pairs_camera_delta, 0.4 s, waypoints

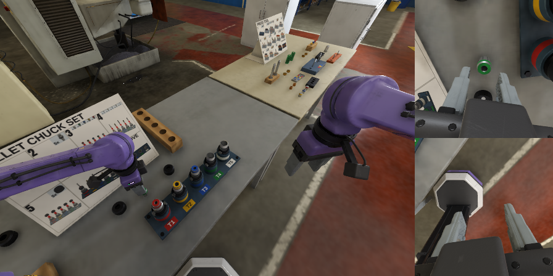R 248 76 430, 0 66 76, 98 -15 13, 59. L -236 166 576, 0 66 75, 44 67 -59, 41. Base. Head 0 49. Camera 1477, 0 -66 -75

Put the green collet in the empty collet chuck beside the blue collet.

R: position x=+0 y=+0 z=+0 rotation rx=+0.0 ry=-0.1 rz=-0.1 | L: position x=+0 y=+23 z=+25 rotation rx=-0.4 ry=+0.0 rz=+0.0 grip=-3 | base forward=+0 left=+0 turn_left=+0.0
